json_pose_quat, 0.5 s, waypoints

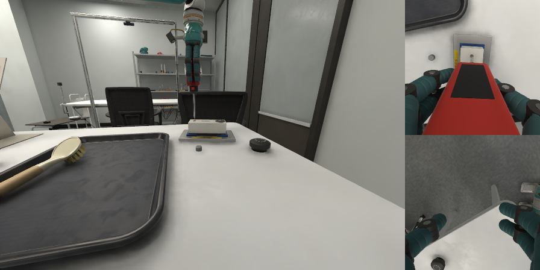R 427 -278 926, 16 3 -99, -99 1 -16, 65, tips 0 -41 146, 12 41 147, -12 41 147. L 651 259 955, 0 0 -100, 94 33 0, 35, tips 0 25 145, 12 -27 146, -12 -27 146. Base. Head 22 17. Camera 178 36 919, 88 36 -30, 38 -93 0
{"right": {"position": [0.427, -0.278, 0.926], "rotation": [0.065, -0.702, 0.708, -0.046], "gripper": 0.065, "thumb": [0.000, -0.041, 0.146], "index": [0.012, 0.041, 0.147], "middle": [-0.012, 0.041, 0.147]}, "left": {"position": [0.651, 0.259, 0.955], "rotation": [0.000, 0.578, 0.816, 0.000], "gripper": 0.035, "thumb": [0.000, 0.025, 0.145], "index": [0.012, -0.027, 0.146], "middle": [-0.012, -0.027, 0.146]}, "base": [0.000, 0.000, 0.000], "head": [0.390, 0.300]}

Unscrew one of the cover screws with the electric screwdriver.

{"right": {"thumb": [0.000, -0.042, 0.146]}, "left": {"position": [0.650, 0.258, 0.952], "gripper": 0.021, "thumb": [0.000, -0.005, 0.132], "index": [0.012, -0.002, 0.138], "middle": [-0.012, -0.003, 0.138]}, "head": [0.392, 0.299]}
